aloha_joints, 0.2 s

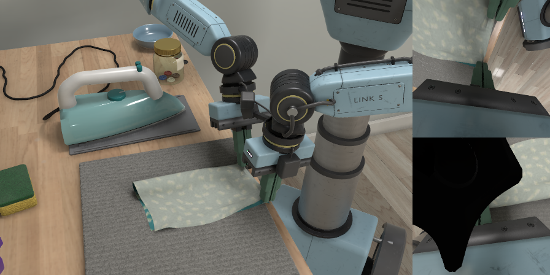R joints 84 46 -107 119 -122 53 34, 426 -124 30, 32 29 -90, 75 -66 5, 2. L joints 83 3 -100 71 83 -73 -60, 489 -48 27, 8 -6 -99, -76 64 -10, 2. Torso joints 313. Camera 1041 114 618, -69 -36 -63, -47 88 0
[1.452, 0.051, -1.747, 1.242, 1.457, -1.272, -1.046, 0.01, 1.470, 0.810, -1.870, 2.083, -2.125, 0.922, 0.594, 0.01, 0.313]

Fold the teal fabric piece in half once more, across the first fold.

[1.455, 0.057, -1.745, 1.254, 1.458, -1.276, -1.040, 0.00, 1.470, 0.816, -1.874, 2.101, -2.155, 0.916, 0.617, 0.02, 0.313]
